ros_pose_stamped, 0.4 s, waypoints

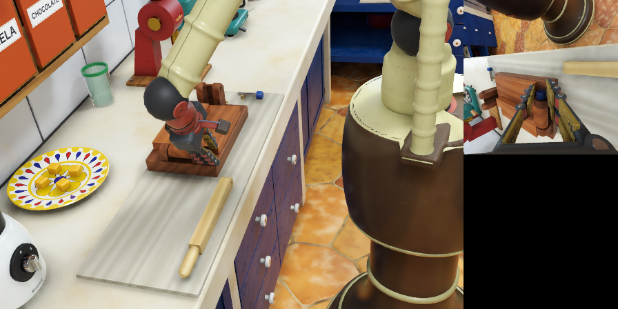R 412 329 79, 12 -55 -83, -17 81 -56, 27. Camera -206 1177 800, 45 -68 -58, -87 -48 -11
pose: {position: {x: 0.4123, y: 0.3290, z: 0.0791}, orientation: {x: -0.099, y: 0.951, z: -0.291, w: 0.032}}
gripper: {position: 0.0267}

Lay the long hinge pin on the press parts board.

pose: {position: {x: 0.4118, y: 0.3276, z: 0.0747}, orientation: {x: -0.098, y: 0.951, z: -0.291, w: 0.032}}
